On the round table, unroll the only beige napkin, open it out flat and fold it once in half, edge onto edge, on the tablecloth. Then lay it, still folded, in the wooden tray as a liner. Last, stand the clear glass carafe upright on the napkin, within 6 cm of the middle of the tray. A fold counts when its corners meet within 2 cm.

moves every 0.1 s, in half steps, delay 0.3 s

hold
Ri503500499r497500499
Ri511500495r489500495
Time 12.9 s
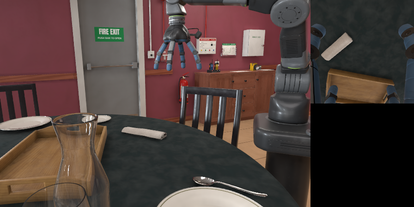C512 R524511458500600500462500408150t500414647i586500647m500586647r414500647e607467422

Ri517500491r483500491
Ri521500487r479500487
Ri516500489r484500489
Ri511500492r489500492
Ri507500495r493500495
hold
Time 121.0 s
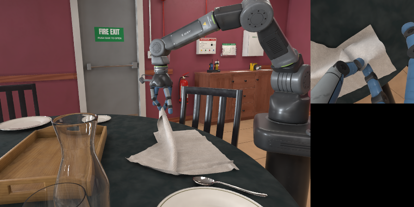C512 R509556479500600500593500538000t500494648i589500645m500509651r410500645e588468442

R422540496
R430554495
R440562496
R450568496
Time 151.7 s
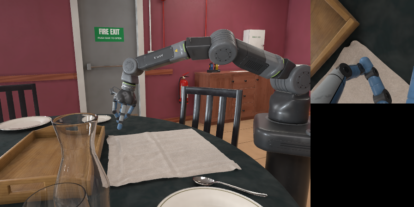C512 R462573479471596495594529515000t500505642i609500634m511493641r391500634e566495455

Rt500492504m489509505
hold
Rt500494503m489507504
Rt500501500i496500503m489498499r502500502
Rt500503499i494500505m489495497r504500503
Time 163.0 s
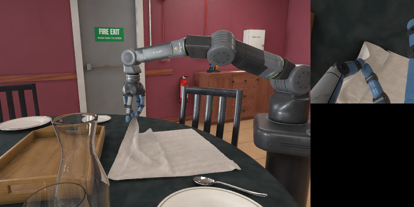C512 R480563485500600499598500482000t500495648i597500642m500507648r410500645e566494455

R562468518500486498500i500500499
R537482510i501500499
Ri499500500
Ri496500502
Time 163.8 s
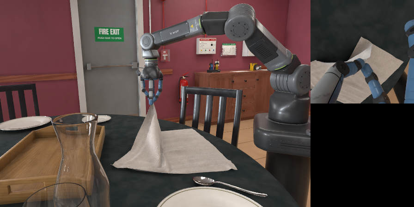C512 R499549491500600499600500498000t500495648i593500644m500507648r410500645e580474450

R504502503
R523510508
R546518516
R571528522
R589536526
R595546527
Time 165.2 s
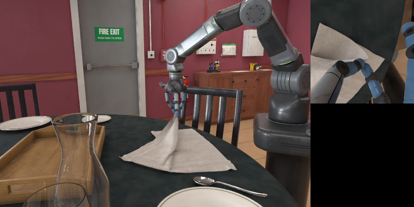C512 R528566500500600499600500498000t500495648i590500645m500507648r410500645e592463449

R536550506
R521542505
R516536503
R510522502
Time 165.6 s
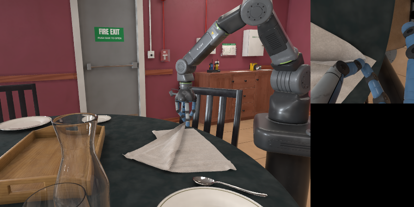C512 R540578502500600499600500498000t500495648i590500645m500507648r410500645e593462450

R504510501502500500500
hold
hold
hold
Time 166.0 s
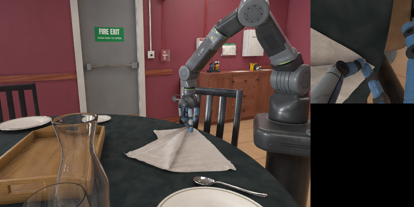C512 R543584503500600499600500498000t500495648i590500645m500507648r410500645e591463451

hold
R508502499
R514502500
R514502500
hold
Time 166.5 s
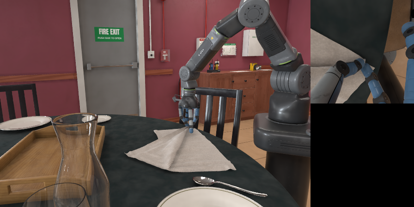C512 R543585503500600500600500498000t500495648i590500645m500507648r410500645e591464451

hold
hold
hold
R512500502t500514491i501500499m500479487r499500499
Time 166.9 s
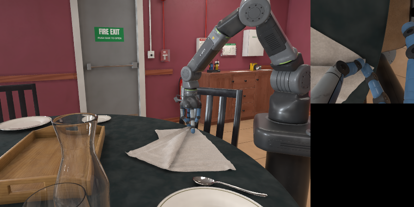C512 R545585503500600500600500498000t500495648i590500645m500507648r410500645e592463451

R522498502t500505495i508500495m500490492r491500495
R528486502t500490498i519500489m500507497r486500492
R523470498t500485499i518500489m499516499r482500489
R505448485t500482500i513500491m499518500r484500489
R479432466500498500500t500489501i509500492m500513502r488500491
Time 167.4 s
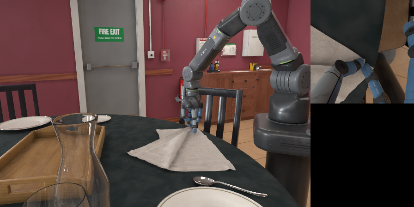C512 R548585503500600500600500498000t500494647i594500643m501507647r406500643e593462451

R446440443500496500500
R423460425
R409476412498494498500
R403482408t500501500
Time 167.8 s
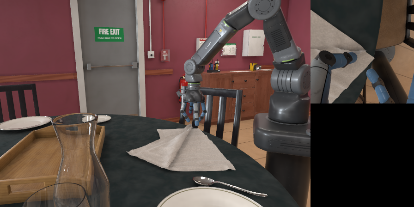C512 R547576499500600500600500499031t500476647i612500631m500523646r388500631e599458450

R401484407500494500500
R402486405500494502500
R402490405500494502500
R401494407
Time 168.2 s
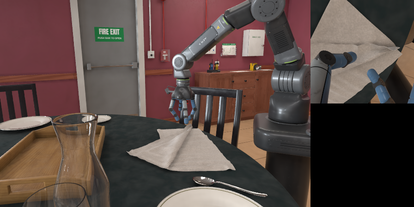C512 R532571485501600500600499502032t500476647i614500629m500524647r386500630e598460444

R401502407498496500500
R403508408500496500500
R403516408500496500500
R405520408
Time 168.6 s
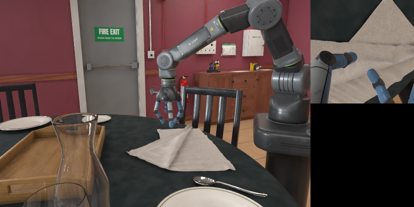C512 R515569469500600500600500505031t500477647i614500629m500524647r386500629e592467437

R405524410498498502500
R407524412498496502500
R410524415
R419522424
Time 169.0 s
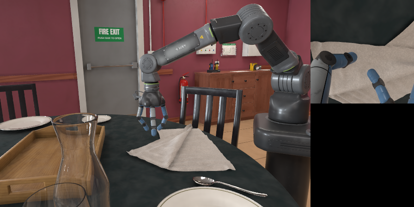C512 R498572453501600500600499507031t500477647i614500629m500524647r386500629e583478433

R440516444500498500500
R463510464
R482504483
R493502493
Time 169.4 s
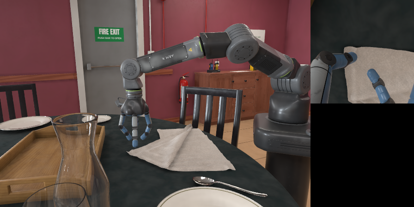C512 R483576438501600500600499508031t500477647i614500629m500524647r386500629e573493433

hold
hold
hold
R496516497500504502500
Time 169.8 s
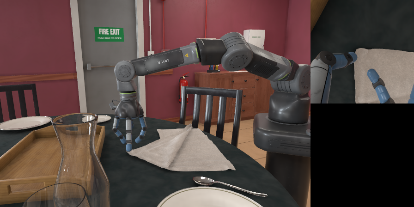C512 R480577435501600500600499509031t500477647i614500629m500524647r386500629e570500435

R492534497500508502500
R491544494500508500500
R492540497500508500500
R496536497
R498530500
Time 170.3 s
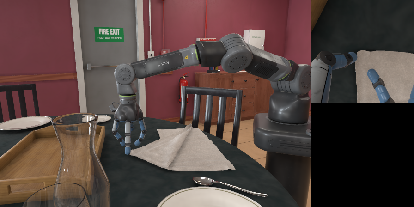C512 R479580435500600500600500506031t500477647i614500629m500524647r386500629e570501435

R500520500
hold
hold
Rm499500500
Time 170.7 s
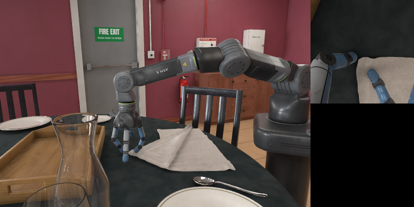C512 R478586434500600500600500504031t500477647i614500629m500524647r386500629e568505435

Rt500505500m500495500
hold
R500502500t500505500m500495500
Rt500505500m500495500
Rt500505500m500495500
Rt500505500m500495500
